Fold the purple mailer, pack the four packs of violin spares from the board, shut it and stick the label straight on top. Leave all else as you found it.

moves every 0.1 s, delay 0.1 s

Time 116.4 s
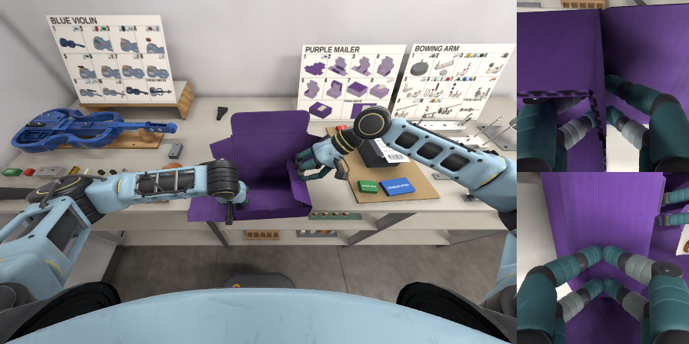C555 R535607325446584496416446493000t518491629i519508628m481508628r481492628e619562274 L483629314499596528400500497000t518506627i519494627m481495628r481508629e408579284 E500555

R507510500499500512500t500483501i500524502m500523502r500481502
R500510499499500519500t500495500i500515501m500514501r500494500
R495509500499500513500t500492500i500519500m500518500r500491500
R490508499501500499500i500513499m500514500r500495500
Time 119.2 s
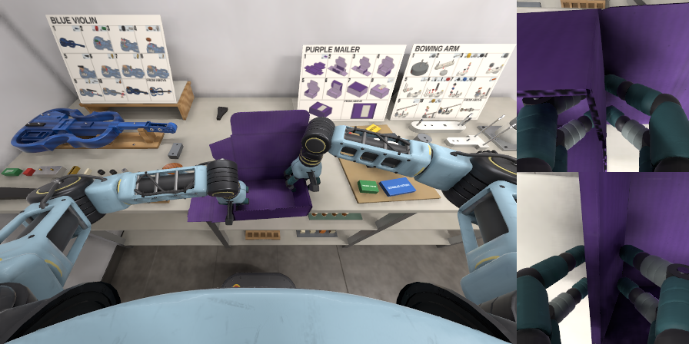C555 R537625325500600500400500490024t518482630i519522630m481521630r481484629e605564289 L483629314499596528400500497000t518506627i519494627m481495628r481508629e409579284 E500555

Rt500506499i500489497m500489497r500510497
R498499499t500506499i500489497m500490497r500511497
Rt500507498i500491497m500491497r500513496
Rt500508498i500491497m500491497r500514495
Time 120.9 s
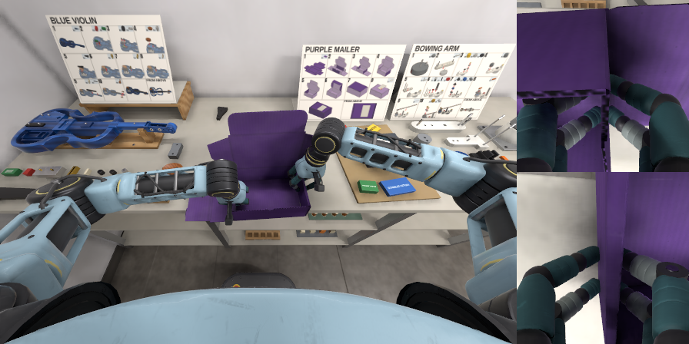C555 R538625325488599499401488491003t518492628i519511628m481511628r481492628e609564285 L483629314499596528400500497000t518507628i519494627m481495628r481508629e408579284 E500555

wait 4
R500499499
hold
hold
R501500499499500507500 L499509499498500500500
R502500500499500514500t500509496i500482491m500482491r500517491 L499509499495500500500t500487494i500520489m500520487r500478486
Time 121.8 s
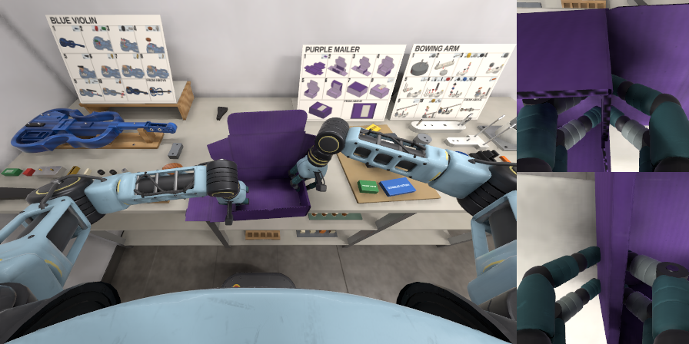C555 R538624325486599499401486491003t518492627i519512629m481511628r481492628e610564284 L483629314499596528400500497000t518507628i519494627m481495628r481508629e408579284 E500555

R502500500499500519500t500503499i500494498m500494498r500506498 L499510500493500500500t500490496i500516493m500516491r500482490
R502500500499500520500t500493503i500503502m500503502r500495503 L499510500492501500500t500493498i500511496m500511495r500488494
R502500500499500515500t500497502i500497499m500498499r500499501 Lt500498499i500504498m500504498r500496498
R501500500t500501501i500491497m500491497r500505499 Lt500501500i500499500m500499500r500501500
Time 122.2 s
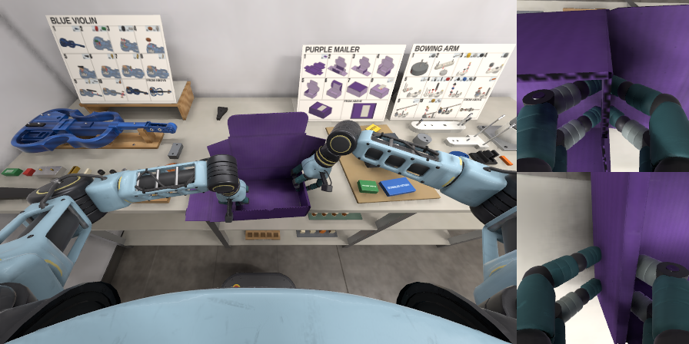C555 R538624325470595497405469491006t518491628i519514630m481513630r481491628e614565279 L483629314500598522400500497000t518507628i519494627m481494628r481508629e409579285 E500555

Rt500505499i500489496m500489496r500509497 L498509499499500500500t501503500i500497500m500497500r500503500
Rt500504498m500490496 L498508499t501505501i500495501m500496500r500505500
Ri500492497m500492497r500507498 Lt501515503i500486503m500486501r500512501
Rt500501499i500493497m500494497r500505498 L499507499500500500500t501519505i500481505m500486502r500512502
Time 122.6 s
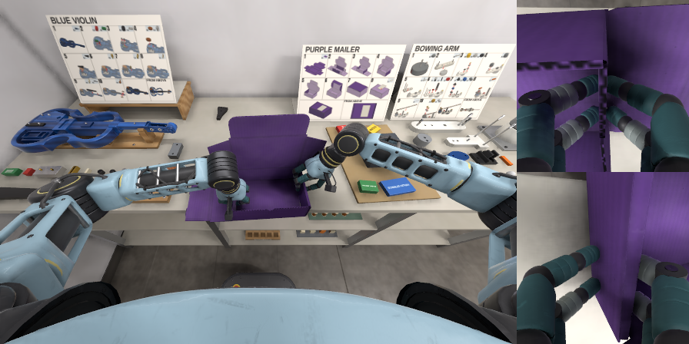C555 R538625325463593497408462492007t518490629i519513630m481513630r481491629e616566277 L483630314500598519400501498000t518507626i519492626m481492628r481511629e409579285 E500555

Ri500494498m500494498r500504499 Lt501523505i500478506
Rr500504498 Lt502526506i500475507
Ri500492497m500492497r500505498 Lt502528506i500474507m500497501
Rt500502500i500490496m500490496r500506497 L495503498t501517506i500484506
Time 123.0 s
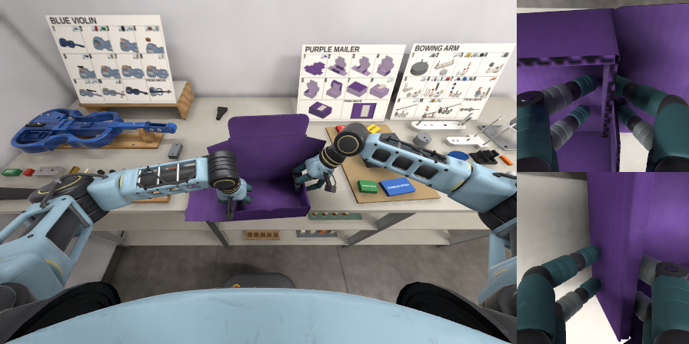C555 R538625325462593497408462492007t518490629i519514630m481514630r481491629e615566277 L484629314501598518400502498009t518511626i519486626m481479630r481522631e409579285 E500555

Rm500489496r500507497 L496485498t500503503i500498502m500504499r500495499
Rt500503499 L498463499t499494500i500508499m500510497r500490497
Rr500508497 L504444499t499489498i500515496m500513496r500487496
Rm500491496 L511438497501500497500t500494499i500508498m500506499r500494498
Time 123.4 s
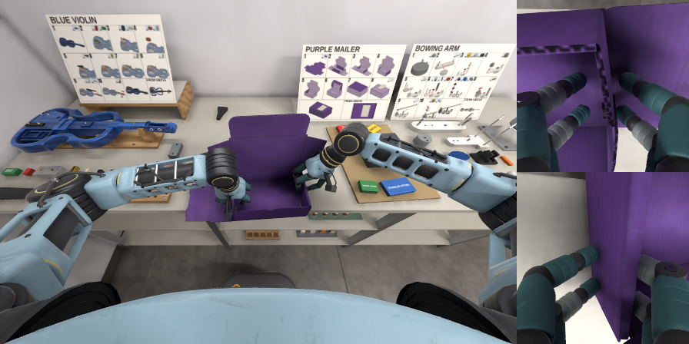C555 R538624325463593497408463492006t518490629i519513630m481513630r481490629e616565276 L483625313500598518400501498026t519520631i519479630m481481630r481519630e409578285 E500555

L527450495499501488500t500494499i500508498m500506499r500493498
L543466493497501478500t500495499i500506499m500505499r500494499
L558480492495501471500t500495499i500506499m500506499r500494499
L565488491495501467500t500498500i500501500m500501500r500499500
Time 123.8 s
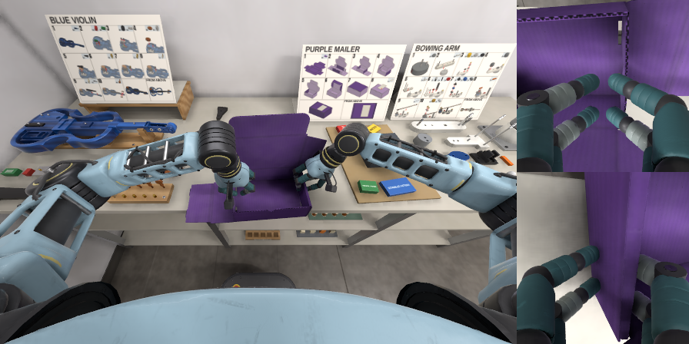C555 R538624325463593497408463492006t518490629i519512630m481512630r481490629e616565276 L490608312511598517401511498005t519511629i519490628m481490628r481510628e412574289 E500555

L570491491495502466500t500505502i500493503m500494503r500507503
L571493490495502465500t500502502i500498502m500498502r500502502
L572493491495501464500t500500502i500498503m500498503r500502503
L571494491495501465500
